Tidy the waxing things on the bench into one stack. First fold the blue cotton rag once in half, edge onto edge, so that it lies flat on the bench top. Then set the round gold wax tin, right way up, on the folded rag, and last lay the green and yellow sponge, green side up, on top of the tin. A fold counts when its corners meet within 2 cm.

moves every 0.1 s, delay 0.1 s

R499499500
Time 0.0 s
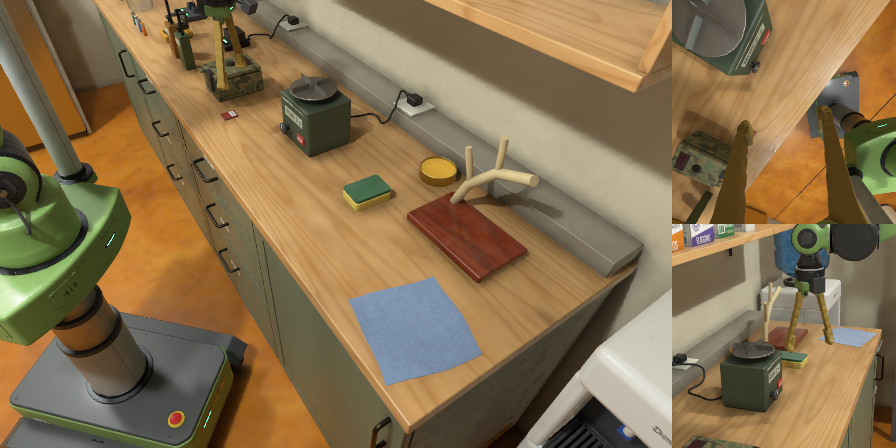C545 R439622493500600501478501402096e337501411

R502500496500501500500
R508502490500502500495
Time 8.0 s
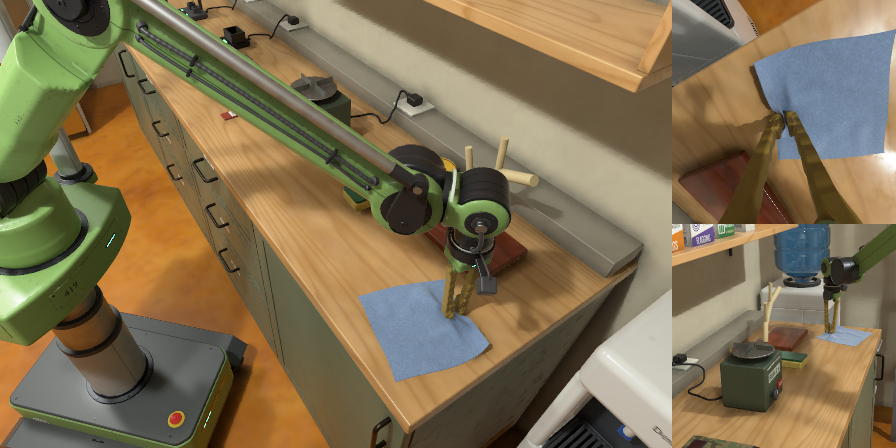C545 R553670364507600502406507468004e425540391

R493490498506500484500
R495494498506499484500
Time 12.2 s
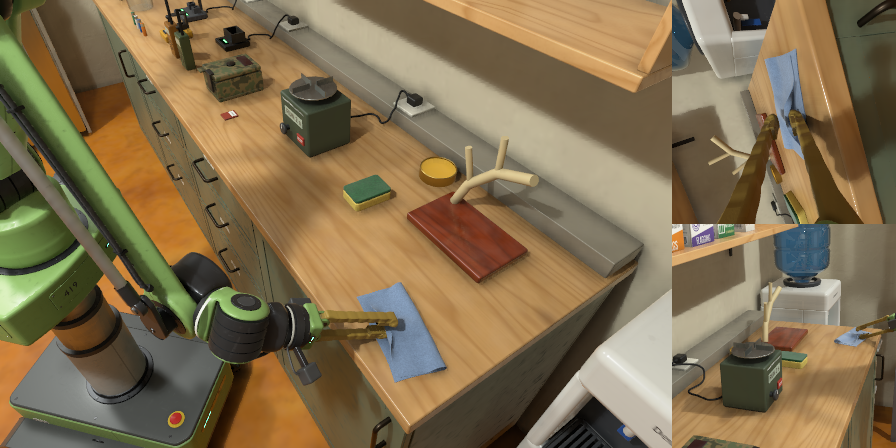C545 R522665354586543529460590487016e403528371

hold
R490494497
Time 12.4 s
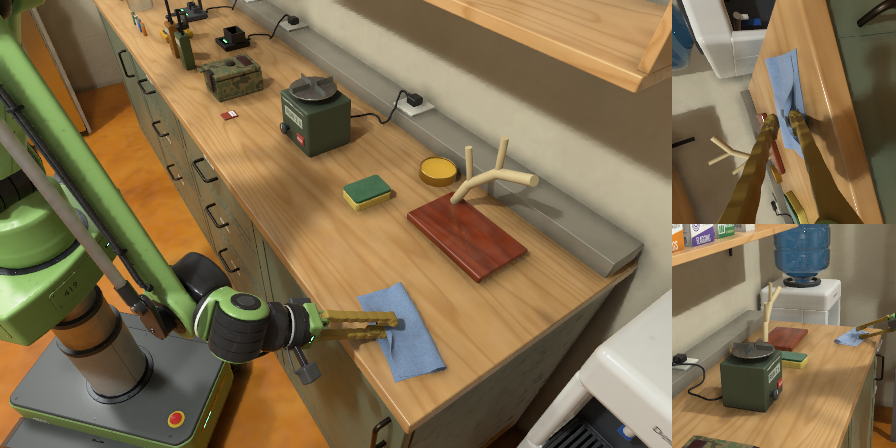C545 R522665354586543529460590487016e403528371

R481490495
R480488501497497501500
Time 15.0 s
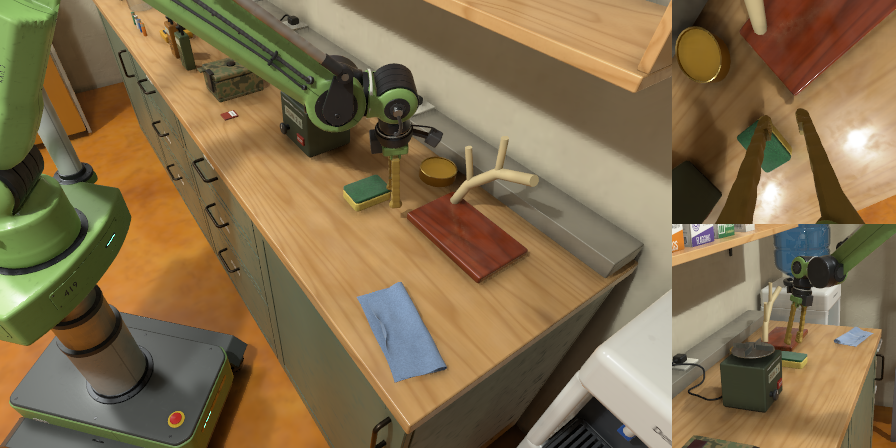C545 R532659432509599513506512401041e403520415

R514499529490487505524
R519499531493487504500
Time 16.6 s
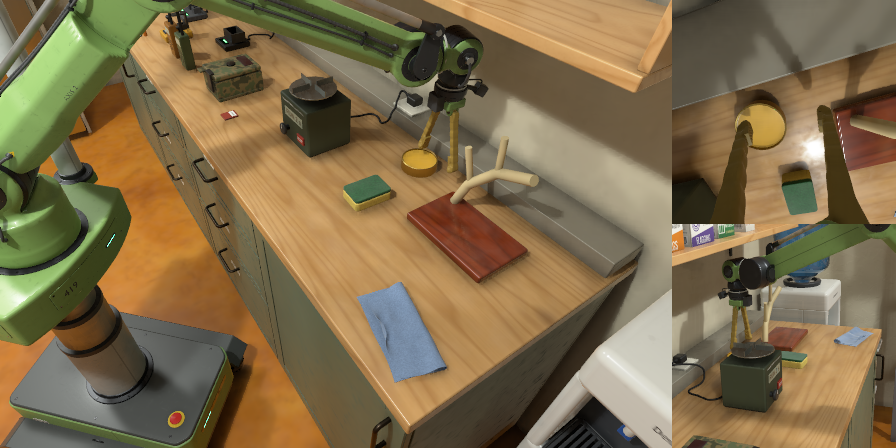C545 R559661467500600500547500412096e429544434

R480503518
R483505514
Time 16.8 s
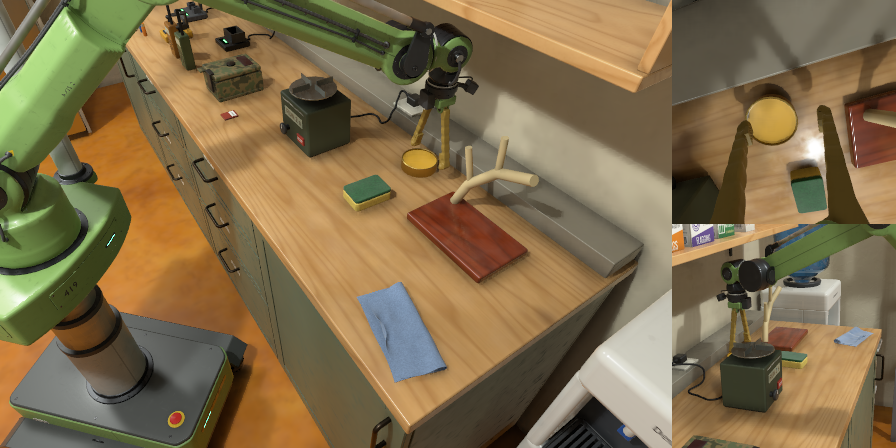C545 R555661471500600500548500412096e427542436

R488508510
R494511505
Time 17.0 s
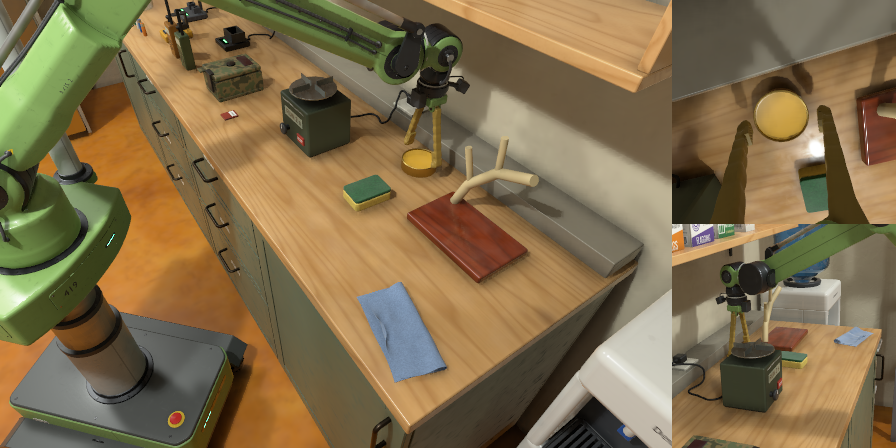C545 R552663473501600500548500412096e425541437

R498512501
R500512500
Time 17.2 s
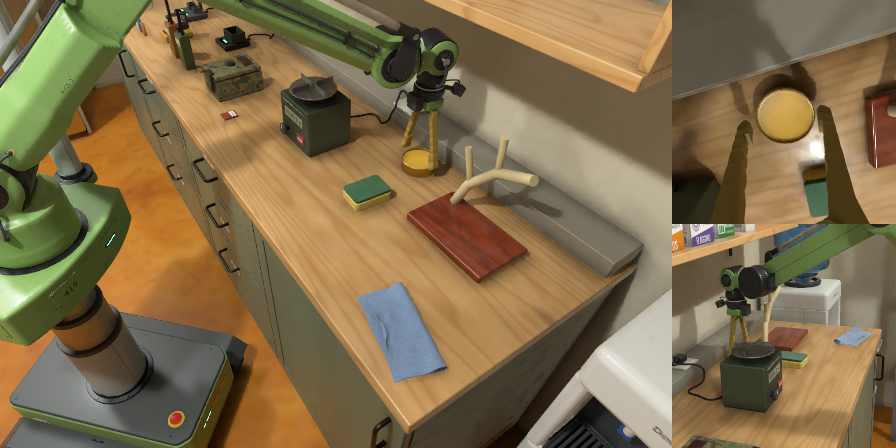C545 R551666474500600500548500412096e425541438

R499511500
R499506500
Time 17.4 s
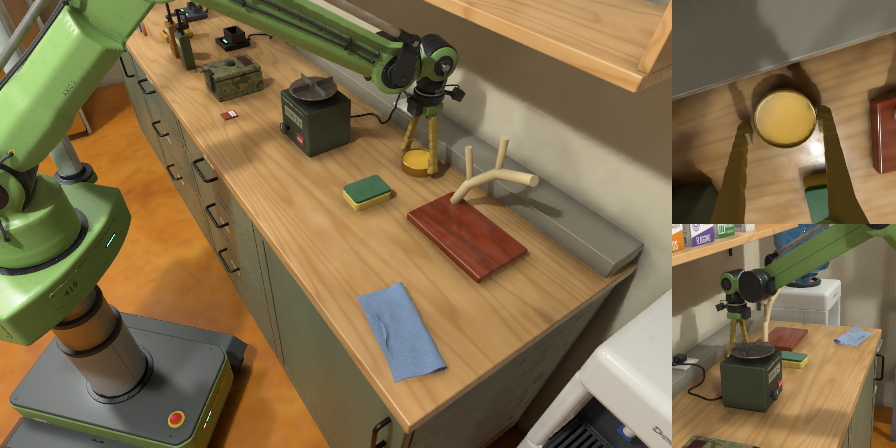C545 R551669474500600500548500412096e426542438

R499501500
hold
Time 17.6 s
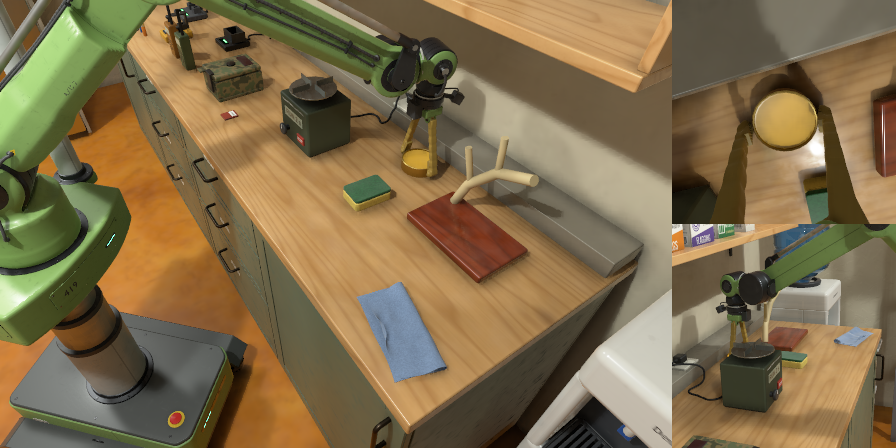C545 R551670474500600500547500412096e427543438

R499499501500500500481
hold
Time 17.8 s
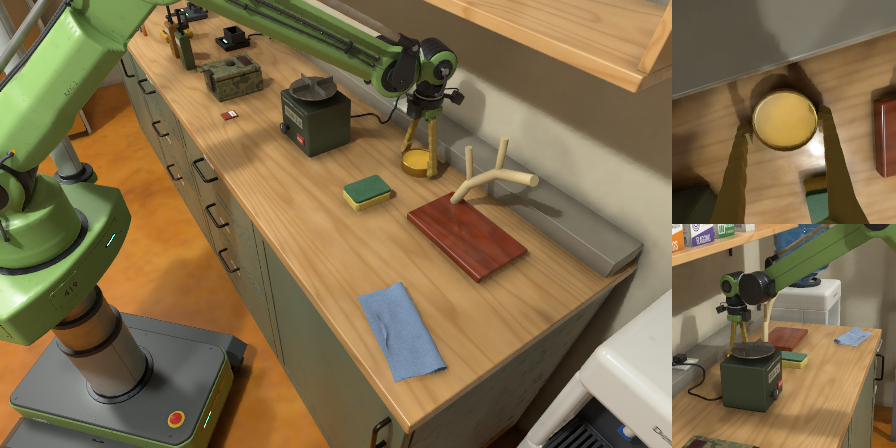C545 R551670474500600500547500412096e427543438

hold
hold
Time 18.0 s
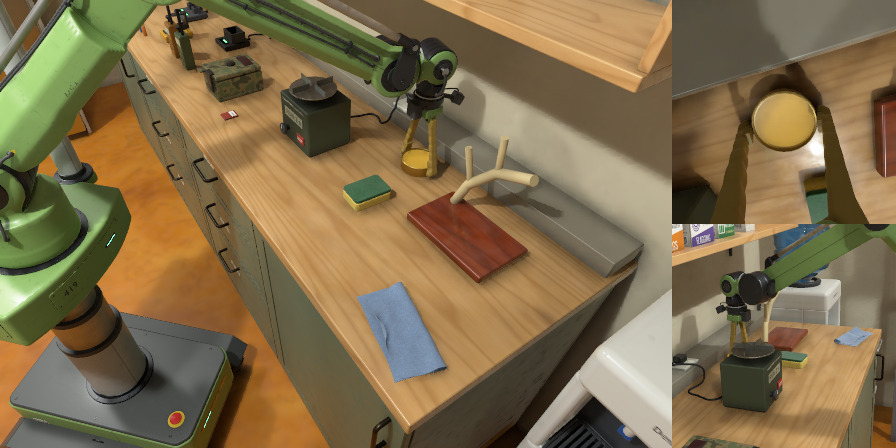C545 R551670474500600500547500412092e427543438

R499499500
hold
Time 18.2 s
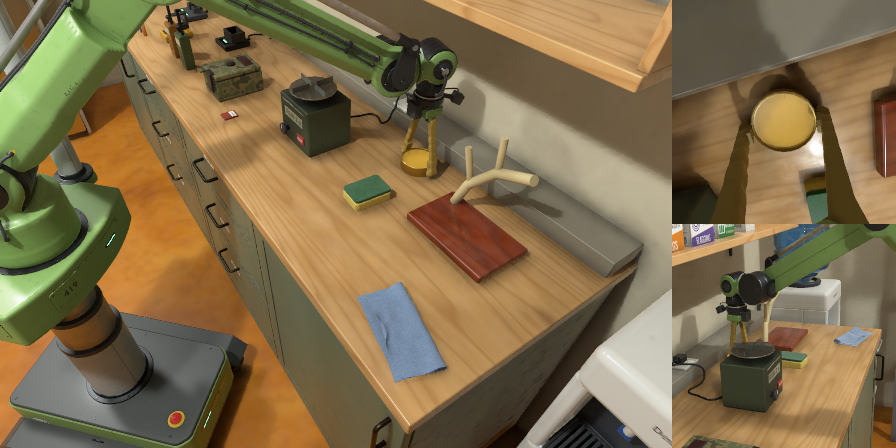C545 R551670474500600500547500412091e427543438

R499498500
R499492500
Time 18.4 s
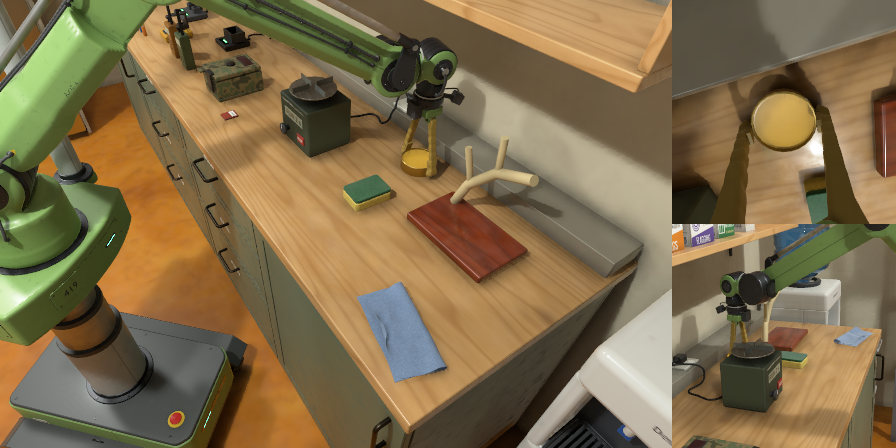C545 R551670474500600500548500412091e427543438

R499485500
R499480500
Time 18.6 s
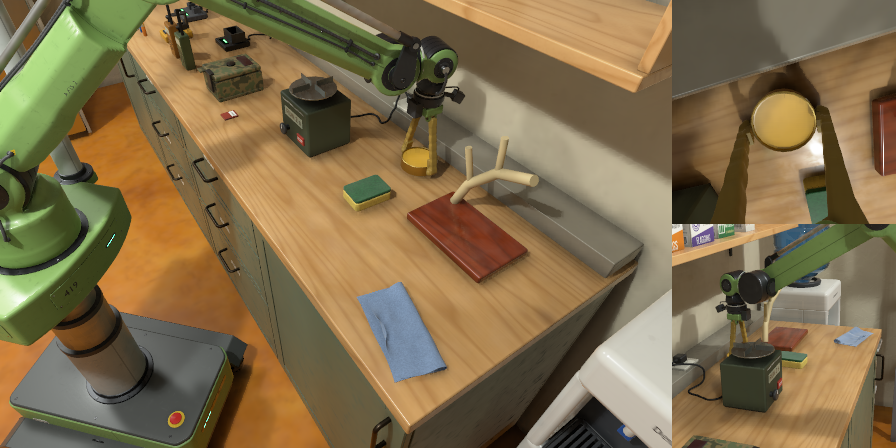C545 R551668474500600500548500412091e426543438

R499478500
R499480500
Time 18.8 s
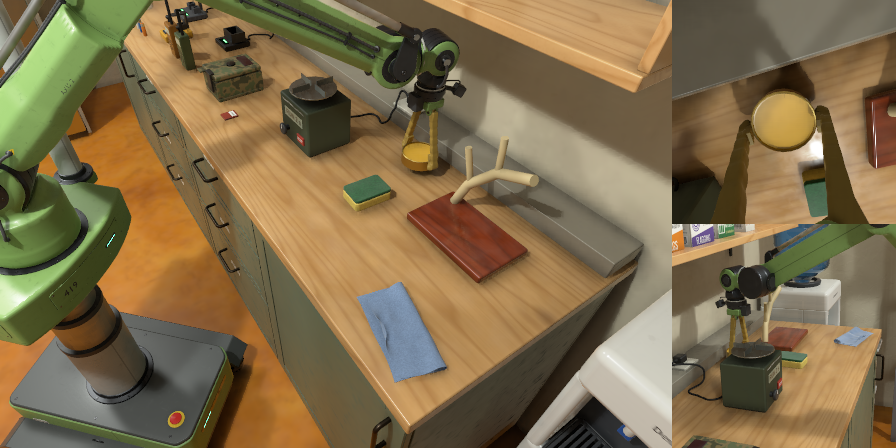C545 R551664474500600500548500412091e425541438

R499484501
R499491501
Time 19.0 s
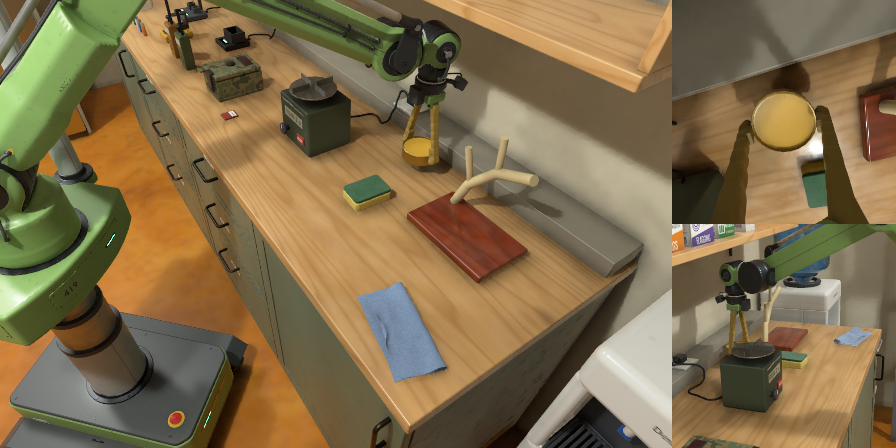C545 R551660474500600500547500412091e424540437

R499496500
hold
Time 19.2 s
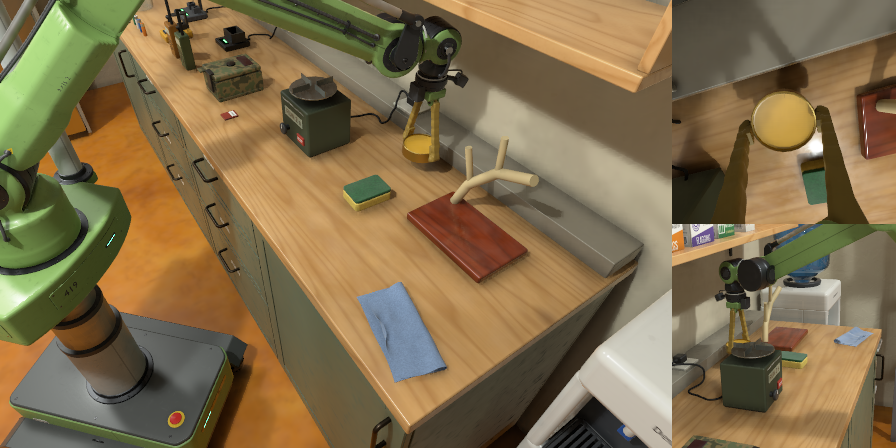C545 R551659474500600500548500412091e423539437

hold
R494498492
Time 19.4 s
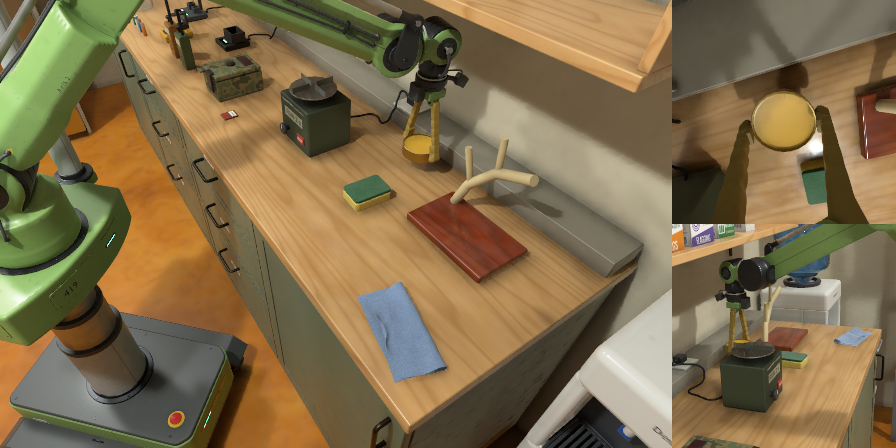C545 R551659474500600500548500412091e423539437

R488498481
R481497470
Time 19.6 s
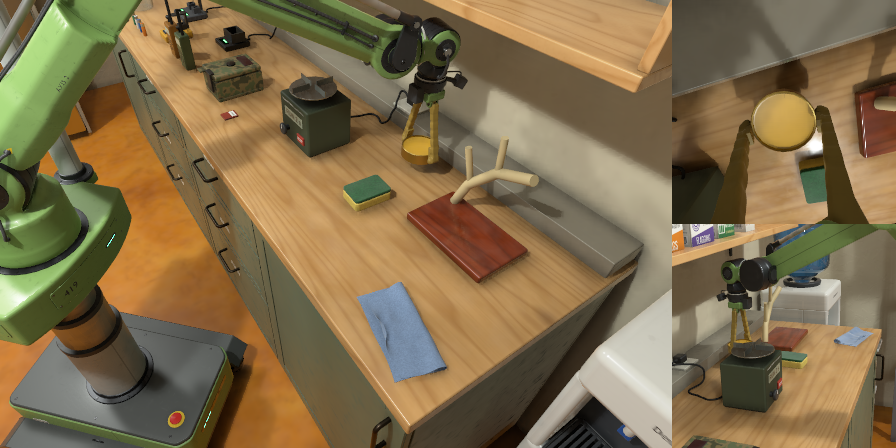C545 R550659471500600500547500412091e423538436

R477497463
R475497458
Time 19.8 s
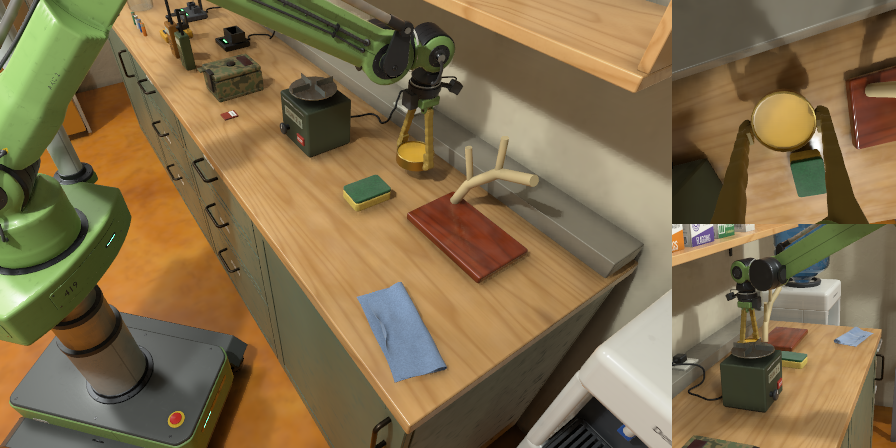C545 R545659464501600501548500412091e420535433

R475498455
R478498454
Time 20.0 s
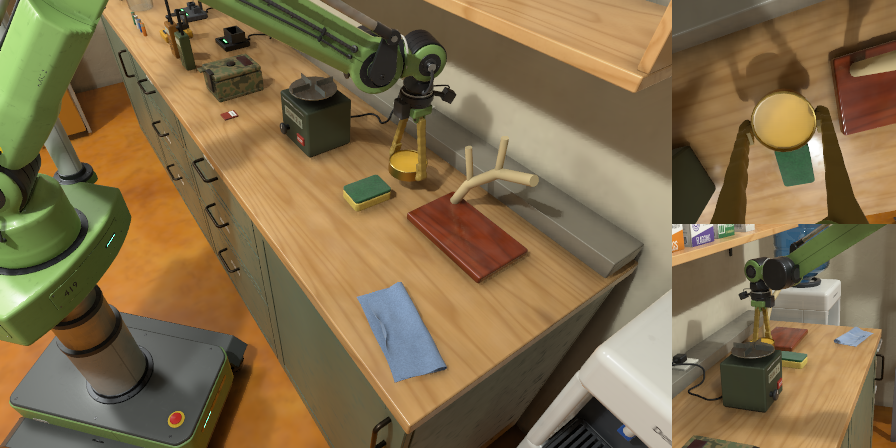C545 R540659454501600501547500412091e415530429

R481497453
R484498452
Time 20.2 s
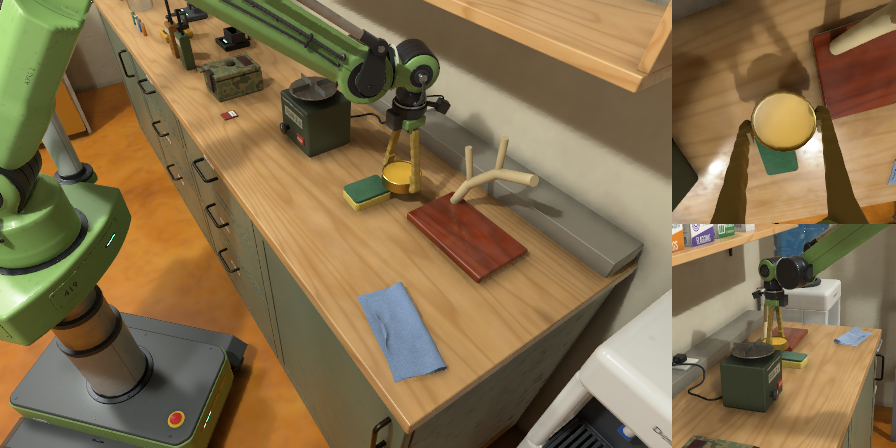C545 R535659444501600501548501412091e412527425

R487498450
R490497449499499500500
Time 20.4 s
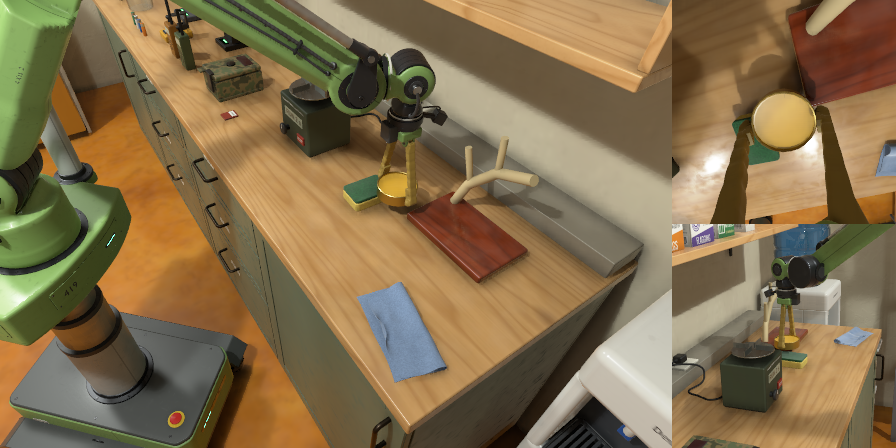C545 R532659433500600501547500412091e409524420

R493497449
R495498449
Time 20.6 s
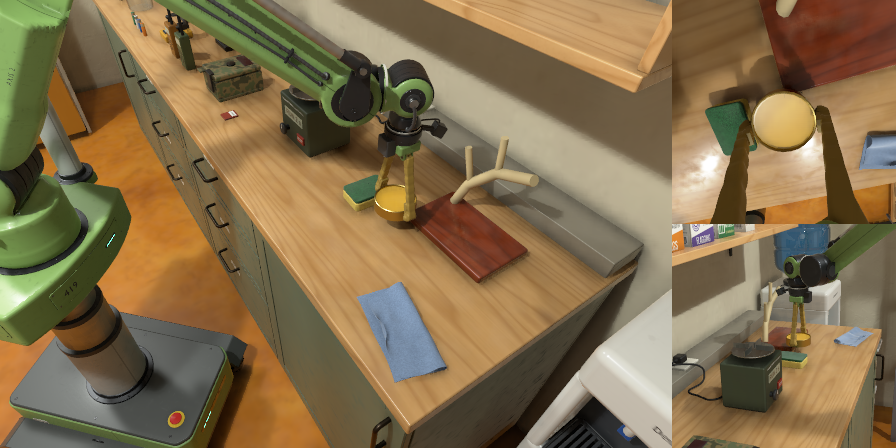C545 R530659421501600501548500412091e407523416

R496498450
R496498449
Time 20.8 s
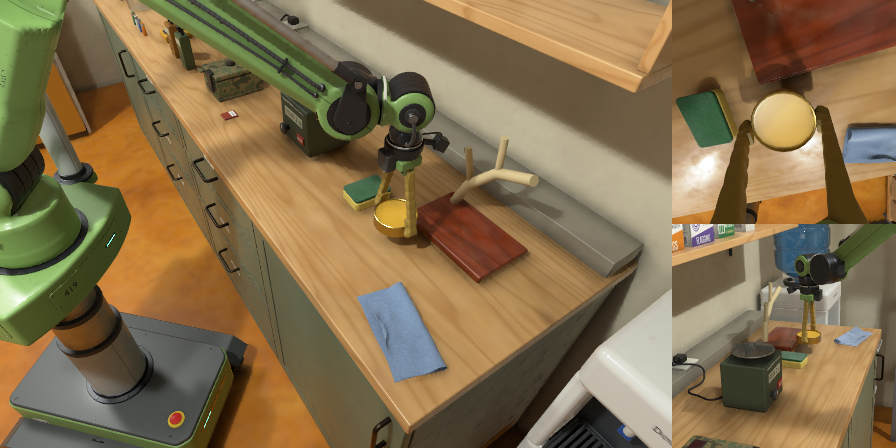C545 R530659410501600501548500412091e406522412

R495497448
R496497449
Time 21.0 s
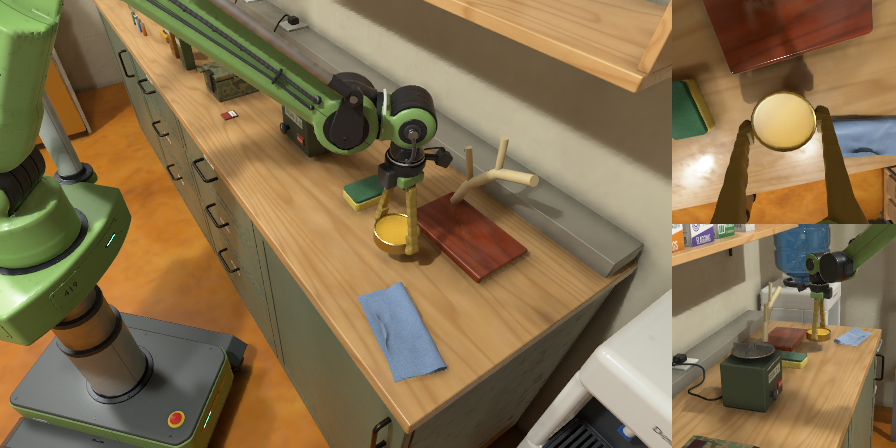C545 R529659399501600501548500412091e406522408

R496498449
R496498449
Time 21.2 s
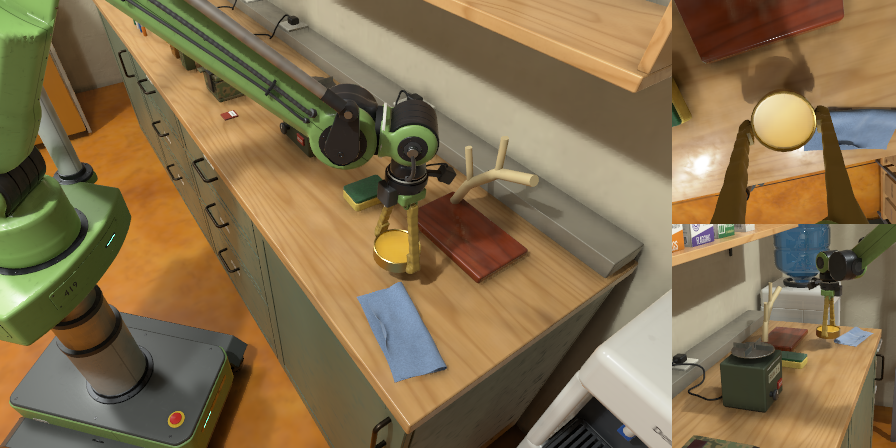C545 R528659387501600501548500412091e406522403

R496498449
R496498451
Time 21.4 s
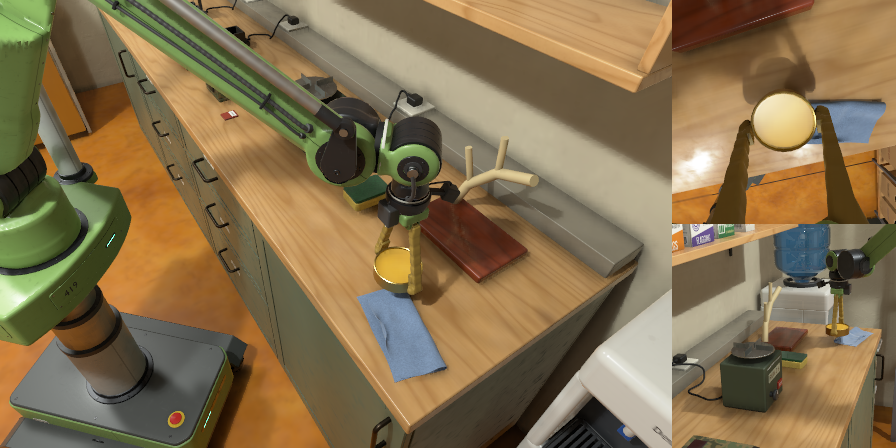C545 R528659376501600501548500412091e406522399

R496498454
R497501464
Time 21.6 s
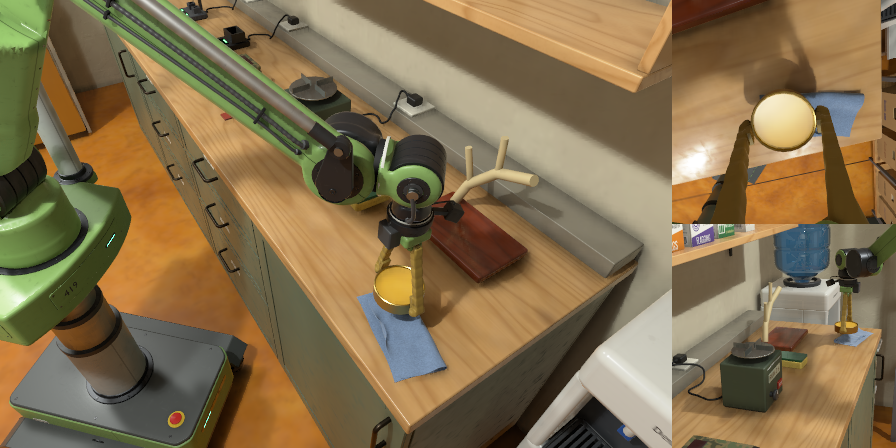C545 R527659365501600501548500412091e406523395

R498506475
R499512486
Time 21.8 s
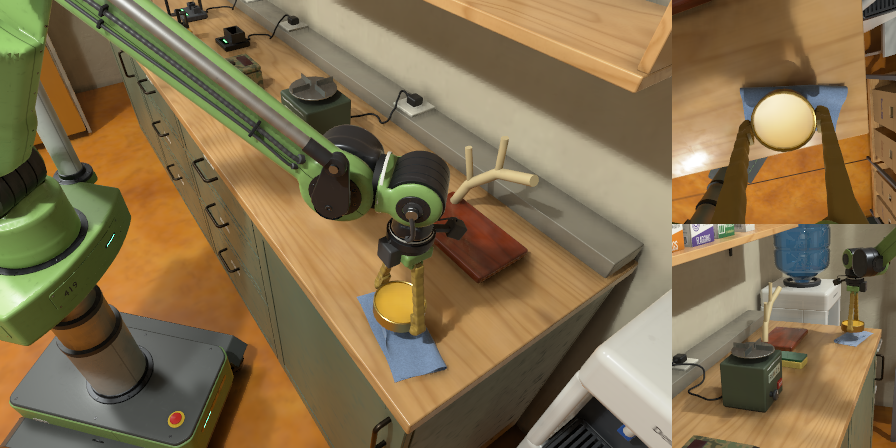C545 R526660357501600501548500412091e406524392

R499515495
R499516499
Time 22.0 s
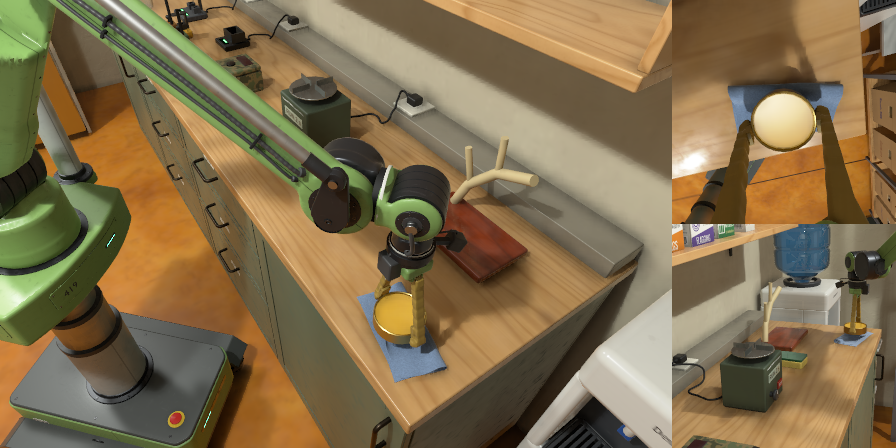C545 R526664355501600500548500412091e408525390

R499515500500500501514
R499508500
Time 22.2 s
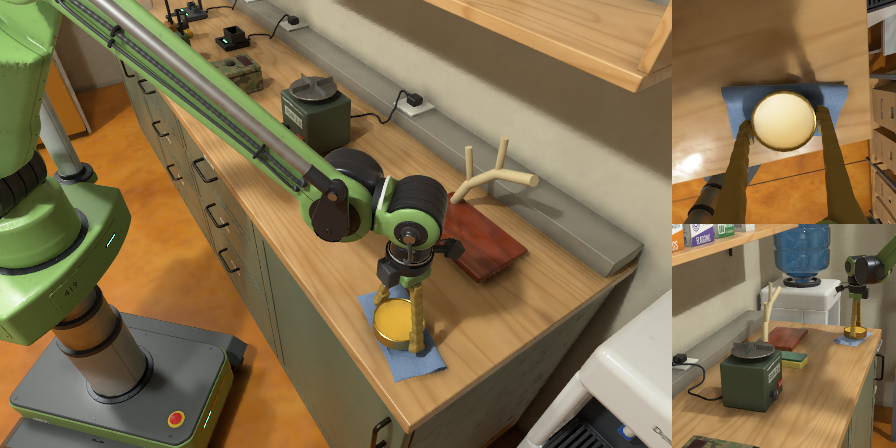C545 R526668355501600500548500412091e410527389

hold
hold
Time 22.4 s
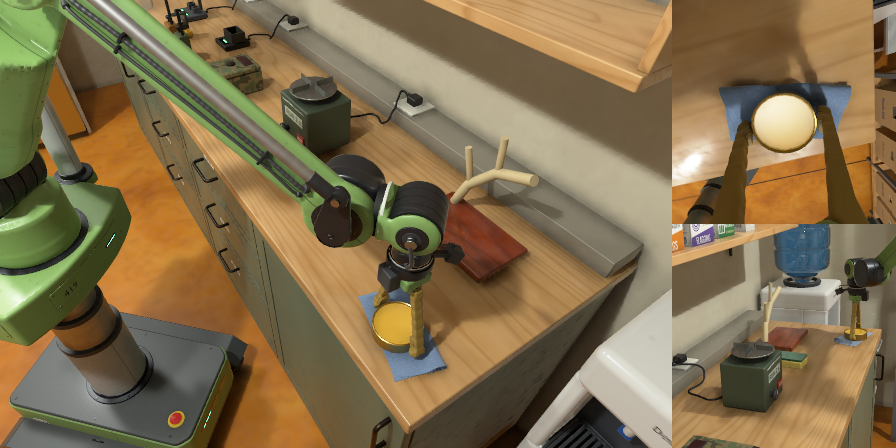C545 R526669355500600500548500412096e411528389

hold
hold
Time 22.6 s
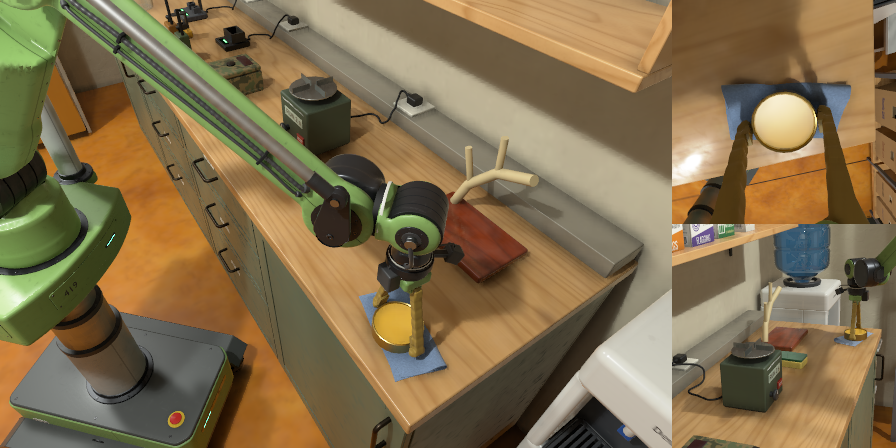C545 R526669355500600500548500412096e411528389

hold
R499487500
R499476502
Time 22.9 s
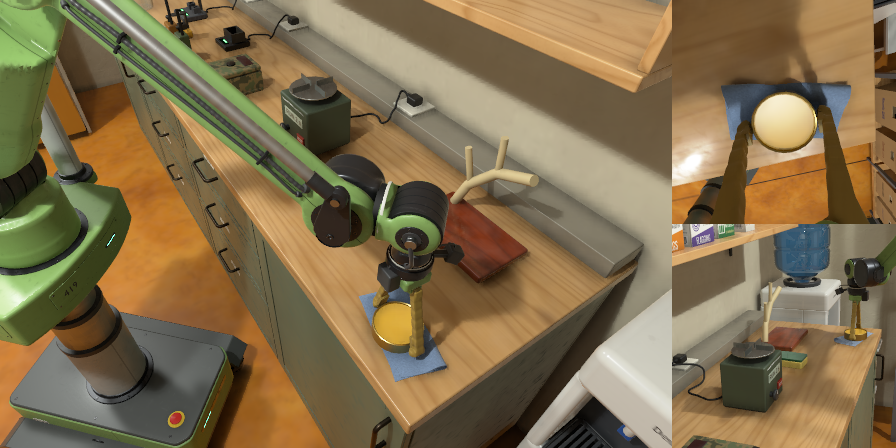C545 R526669355500600500548500412096e411528389

R498472509
R497475518500500499497
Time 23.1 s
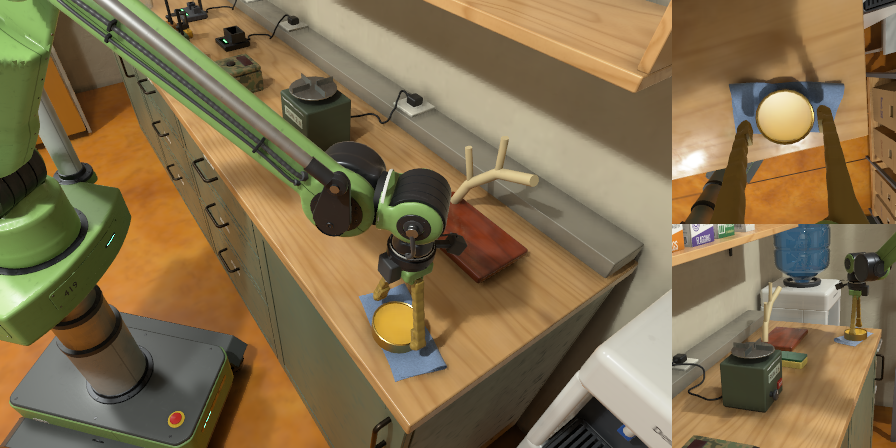C545 R526663356500600500548500412096e409526390

R496484533
R494493547500499500494
